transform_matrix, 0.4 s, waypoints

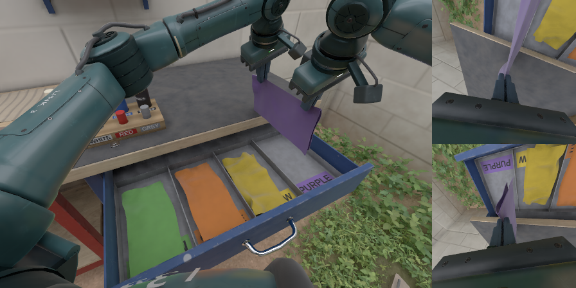R 524 -49 975, 46 0 -89, -65 68 -33, 2. L 652 72 972, 45 -1 -89, -65 68 -34, 2. Base. Head 19 41. Camera 109 27 1178, 71 24 -66, 32 -95 0
right matrix: -0.606 -0.653 0.456 0.524 -0.733 0.680 0.000 -0.049 -0.310 -0.334 -0.890 0.975; gripper: 0.002
left matrix: -0.613 -0.646 0.455 0.652 -0.729 0.684 -0.013 0.072 -0.303 -0.339 -0.891 0.972; gripper: 0.002
base: 0.000 0.000 0.000
head: 0.329 0.720

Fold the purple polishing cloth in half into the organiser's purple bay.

right matrix: -0.591 -0.636 0.496 0.529 -0.757 0.650 -0.067 -0.111 -0.280 -0.416 -0.865 0.969; gripper: 0.000
left matrix: -0.598 -0.627 0.499 0.654 -0.751 0.657 -0.075 0.011 -0.281 -0.419 -0.864 0.965; gripper: 0.004
